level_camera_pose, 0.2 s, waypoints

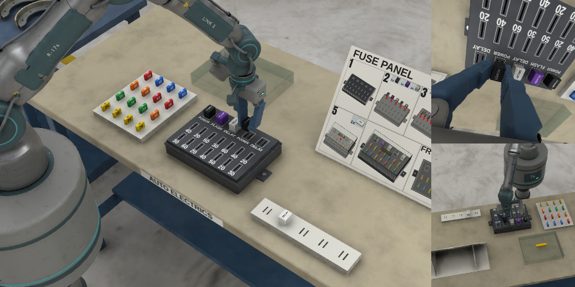R -14 1120 1223, -2 100 0, -76 -1 65, 21. Base. Camera 1221, -6 70 71, 100 8 0
R497780556498600500424499565021 B500500500

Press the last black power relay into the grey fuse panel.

R496782556498600500424498565000
